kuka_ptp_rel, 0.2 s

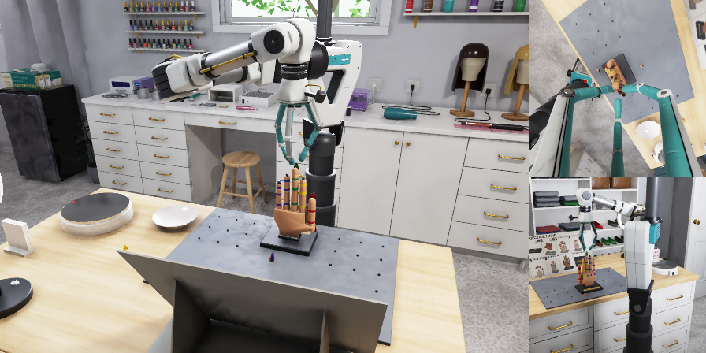R joints 75 77 -57 113 -84 108 -41, 387 -346 264, -1 3 -100, -23 -97 -3, 23, tips 0 -18 199, 15 9 199, -16 9 199. Torso joints 444. Base. Camera 1187 -799 611, -83 39 -40, 42 91 -1

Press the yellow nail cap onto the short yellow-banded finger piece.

PTP_REL {A1 -1.82, A2 6.74, A3 0.39, A4 -0.72, A5 0.62, A6 -1.90, A7 -7.05}
GRIP(23.6)
